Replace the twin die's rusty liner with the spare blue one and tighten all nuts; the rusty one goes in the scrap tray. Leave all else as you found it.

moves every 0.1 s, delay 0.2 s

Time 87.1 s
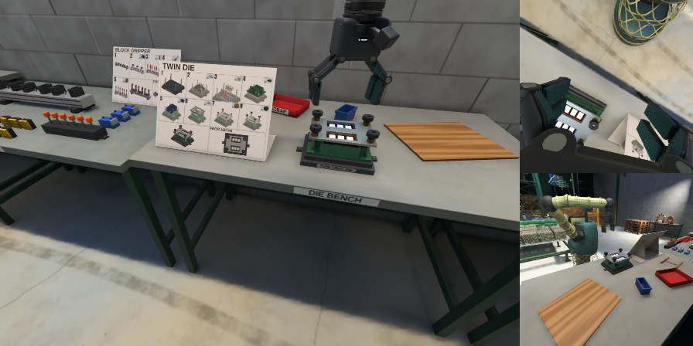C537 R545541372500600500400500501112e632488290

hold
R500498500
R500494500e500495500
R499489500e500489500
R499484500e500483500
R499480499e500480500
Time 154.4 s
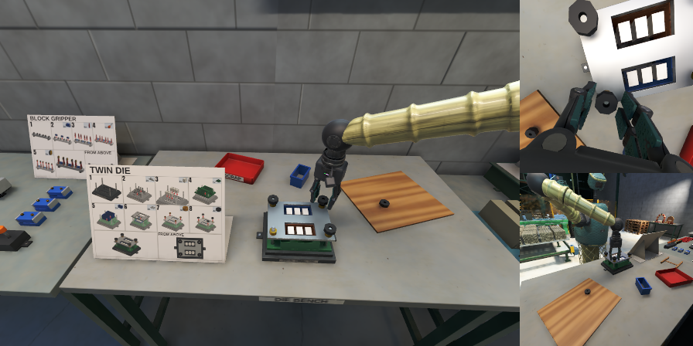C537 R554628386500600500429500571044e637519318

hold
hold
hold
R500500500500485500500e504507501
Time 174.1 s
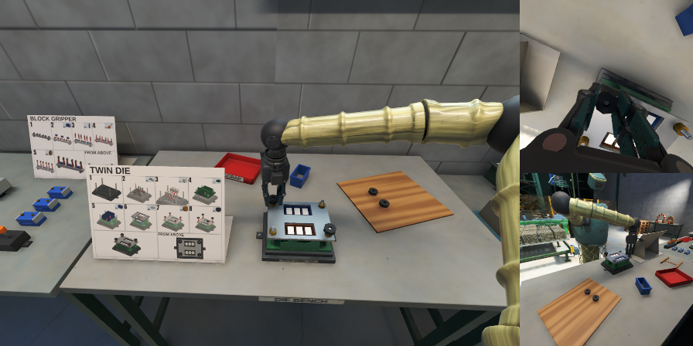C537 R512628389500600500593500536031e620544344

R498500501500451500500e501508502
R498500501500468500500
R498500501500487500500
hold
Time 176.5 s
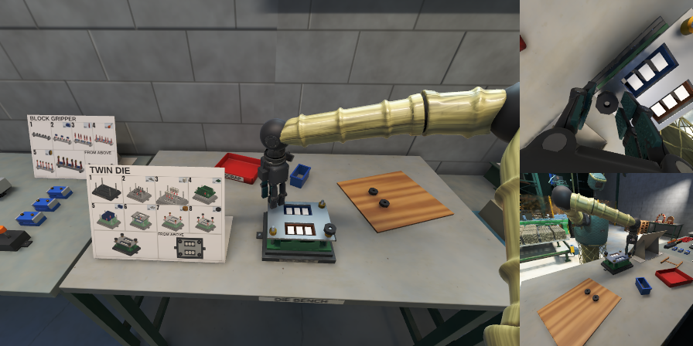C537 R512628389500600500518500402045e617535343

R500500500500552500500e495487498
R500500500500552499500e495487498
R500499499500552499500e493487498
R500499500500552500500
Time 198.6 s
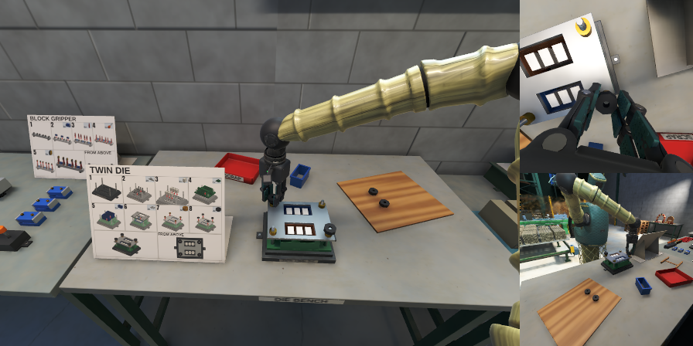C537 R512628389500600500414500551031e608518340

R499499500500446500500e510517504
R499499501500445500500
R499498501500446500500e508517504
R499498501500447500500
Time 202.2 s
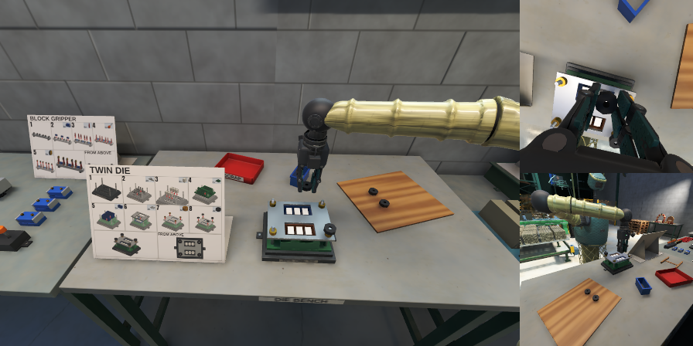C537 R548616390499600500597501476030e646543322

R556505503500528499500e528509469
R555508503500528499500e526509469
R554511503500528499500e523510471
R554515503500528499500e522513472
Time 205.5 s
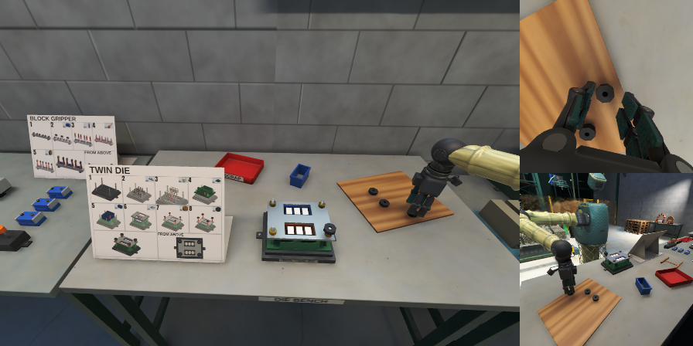C537 R641644392500600500451500413048e675563279

R457484483500538500500e500496499
R455484482499539500500e498495504
R454484482499539501500
R454484482500539501500
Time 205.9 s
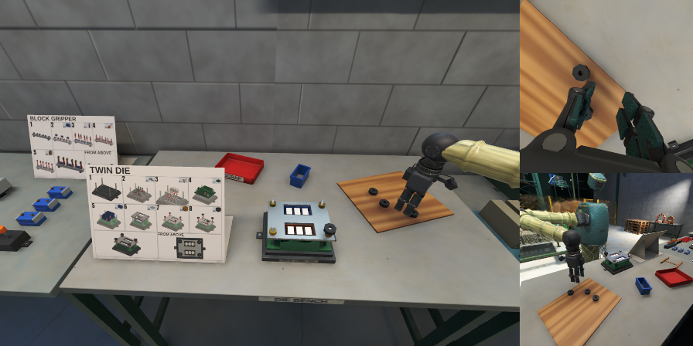C537 R624637386501600501414501449048e675561279

R455484481500539500500
R455484481499539500500
R455484482499538501500e493491513
R455484482499538501500e493490513
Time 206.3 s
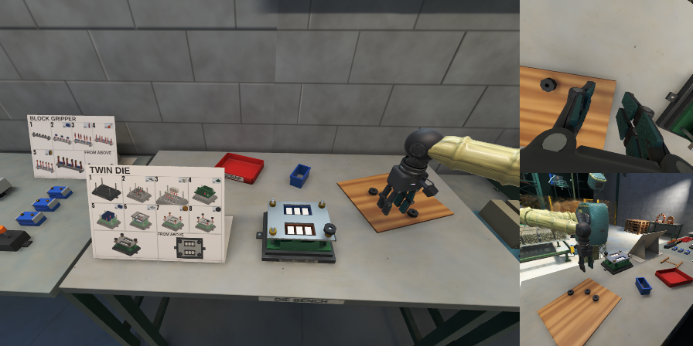C537 R605631378501600501400501505048e673557282

R455485482500539501500e491487515
R454485482500539501500e489485517
R453486482500539501500e487485520
R453488482499540501500
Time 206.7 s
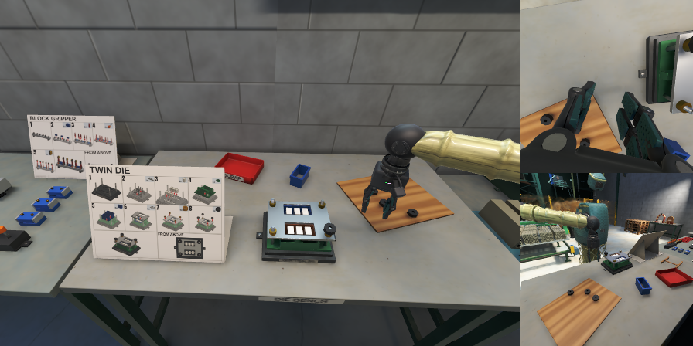C537 R586624371501600501419500559048e670551289

R454492482499539501500
R454497481500538500500e481482525
R456499482500536500503e481485525
R465500486499529501500
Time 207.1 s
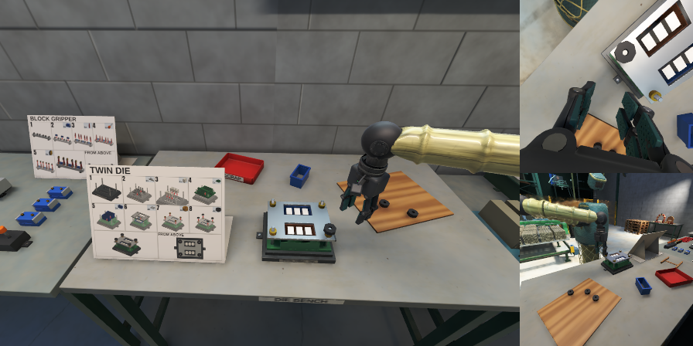C537 R566620364501600500465500594048e663543299

R476501491499520501500
R486501495500512501500
R492500497500506501500
R495499498500503501500
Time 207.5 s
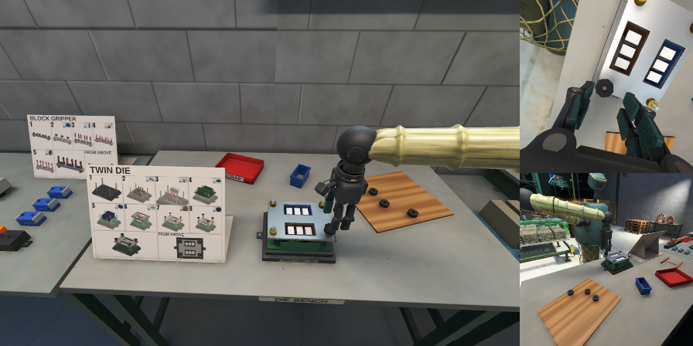C537 R552620358501600500504500600051e657539306

R497500499500502500500
hold
hold
hold
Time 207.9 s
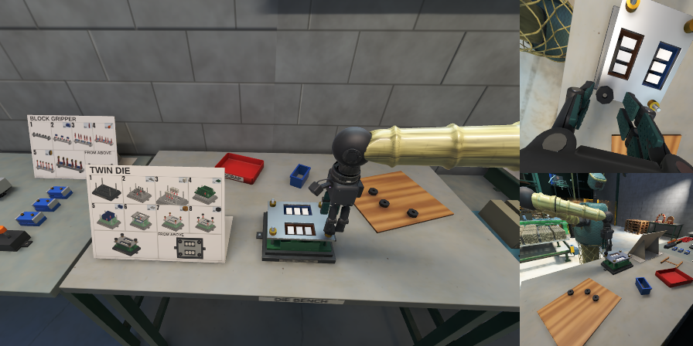C537 R551620358500600500507500600051e656538306

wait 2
R500504499
R501509498500499500497
R501515498
R501518499e502511503
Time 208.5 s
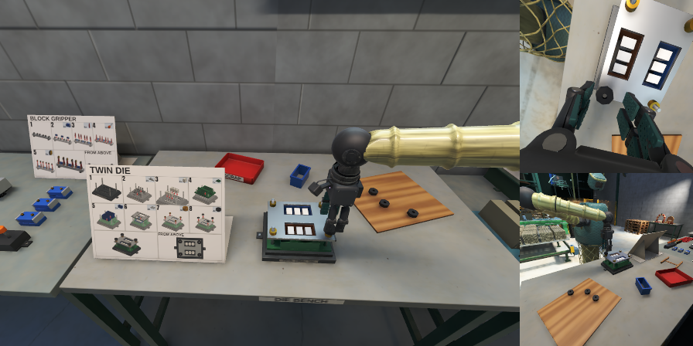C537 R551621358500600500507500600051e656539306

R500516499
R500512500500500500472
hold
hold
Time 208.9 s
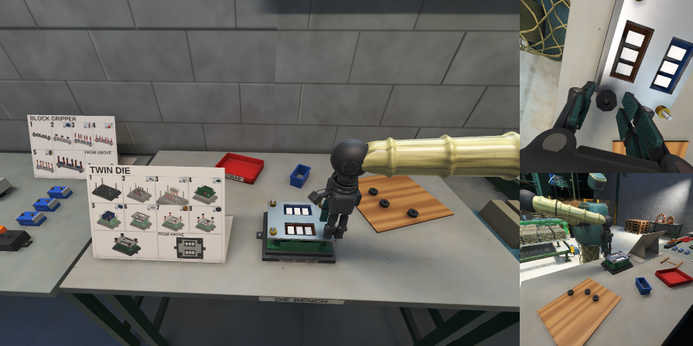C537 R552629357500600500506500600036e656542308

hold
R500501500500496500500
R500501500500479500500
R500501500500460500500e501503500
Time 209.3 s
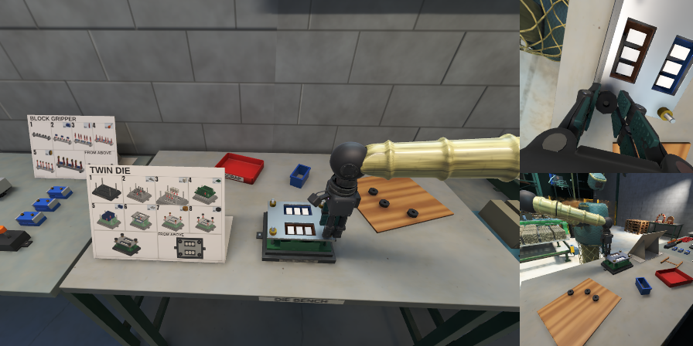C537 R552629357500600500506500600031e657542308

R500501500500451500500e502507500
R500501500500449500500
R500501500500448500500e502505500
R500501500500448500500
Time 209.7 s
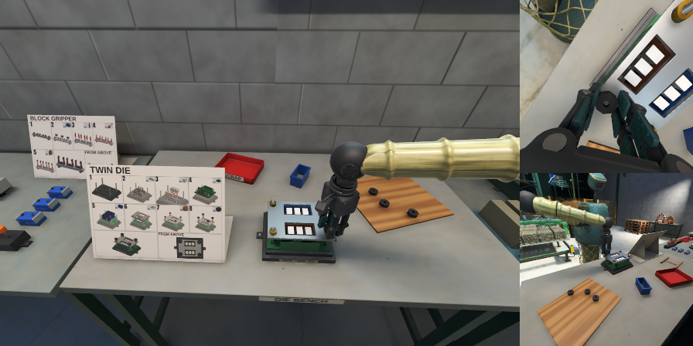C537 R552628357500600500442500582031e657543308

R500501500500449501500e502506499
R500501500500449500500
R500501500500449500500e502506500
R499501500499449500500
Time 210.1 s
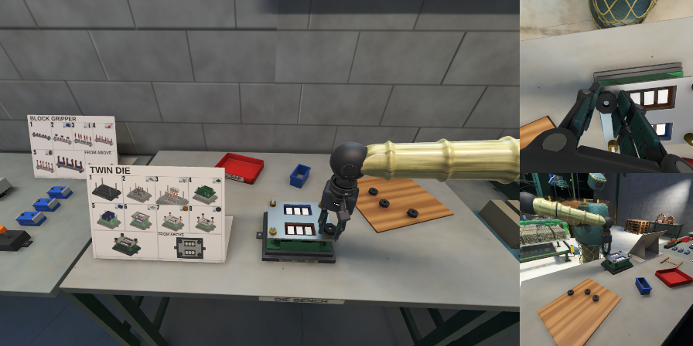C537 R552629357500600500404500529031e657545308

R499501500499449500500e501505501
R499501500500448500500
R500501500500448500500e501506500
R500501500499449500500
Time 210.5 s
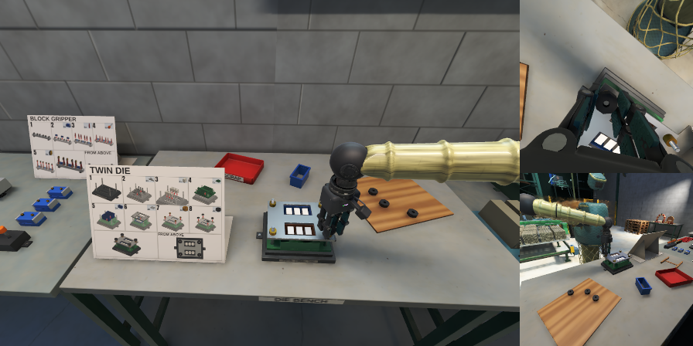C537 R552628357500600500415500447030e658546308

R499501500499449500500e501504501
R499501500500448500500
R499501500500449500500e502506500
R499501500499449500500
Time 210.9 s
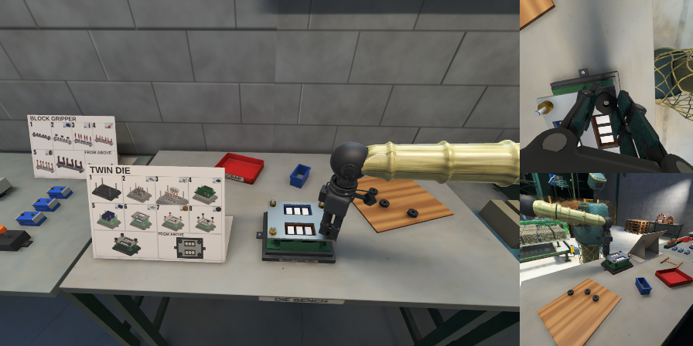C537 R552629357500600501476501403030e658548308

R499501500499448500500e501505501
R499501500499449500500
R499501500499449500500e501505501
R499501500499449500500
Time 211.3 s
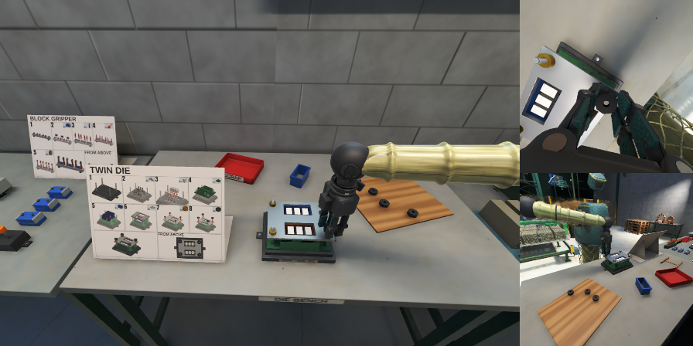C537 R552629357500600501549501413030e659550308

R499501500500448500500e500504501
R499501500500448500500
R499501500500449500500e500505501
R499501500500449499500
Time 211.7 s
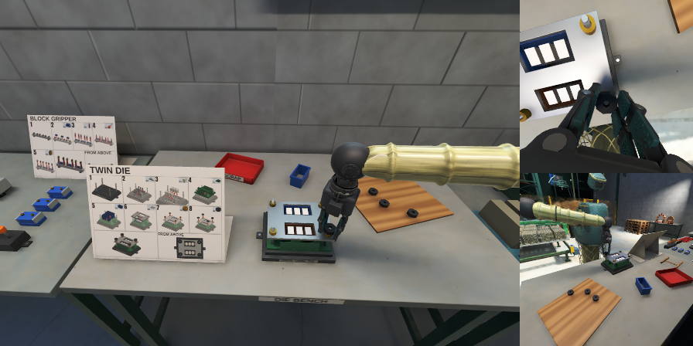C537 R552629357499600500596501471030e659551308

R499501500500449499500e501503501
R499501500500449500500
R499501500500449500500e500504501
R499501500500453499500
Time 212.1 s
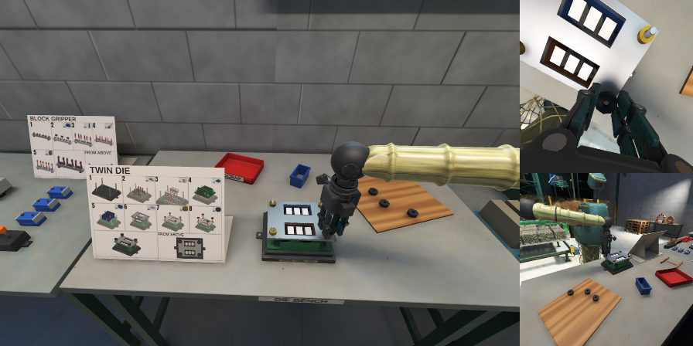C537 R552629357499600500593501536030e659552308

R499501500500472500500
R499501500500490500500
hold
hold
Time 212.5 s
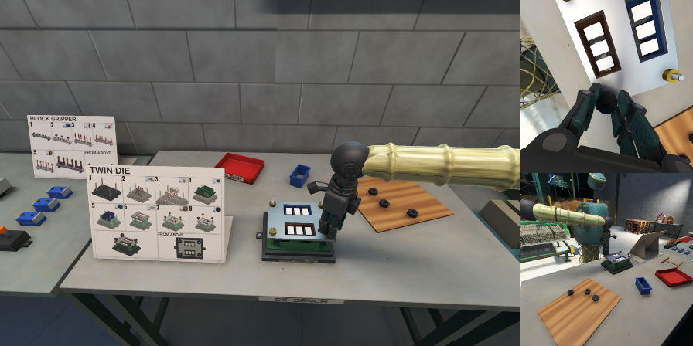C537 R552629357500600500563500578030e659553308

R499501500500500500514
hold
hold
hold
